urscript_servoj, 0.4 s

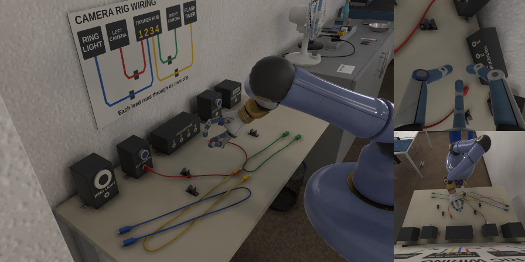R joints -42 62 -65 125 128 72 -53, 589 13 855, 67 31 -68, 62 -74 27, 31, tips 0 -24 146, 20 12 147, -20 11 147. Torso joints 502. Base. Camera 72 730 1456, 53 -66 -54, -80 -60 -5
servoj([-0.7381, 1.0825, -1.1314, 2.1858, 2.2413, 1.2572, -0.9262])
rq_move(199)
set_thumb([0.000, -0.024, 0.146])
set_index([0.020, 0.012, 0.147])
set_middle([-0.020, 0.011, 0.147])
set_torso([0.502])
set_base([0.000, 0.000, 0.0000])

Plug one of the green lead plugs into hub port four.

servoj([-0.5676, 1.1799, -1.1669, 2.1813, 2.1787, 1.4235, -1.1409])
set_thumb([0.000, -0.023, 0.146])
set_index([0.020, 0.011, 0.147])
set_middle([-0.020, 0.012, 0.146])
set_base([0.000, 0.000, 0.0001])
